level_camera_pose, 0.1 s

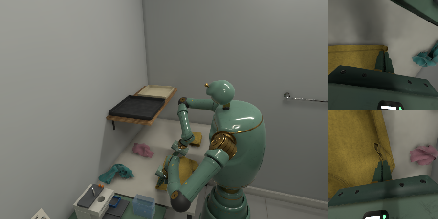R 35 938 1165, -47 88 10, -83 -48 29, 3. L -62 974 956, -41 90 13, -86 -43 27, 2. Base. Camera 1010, -1 43 90, 100 3 0
R509735541453588510417452529003 L484744489459590513414457527002 B500500500

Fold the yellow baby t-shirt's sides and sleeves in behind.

R512737540451587512418450528005 L485744489456589514416454527002
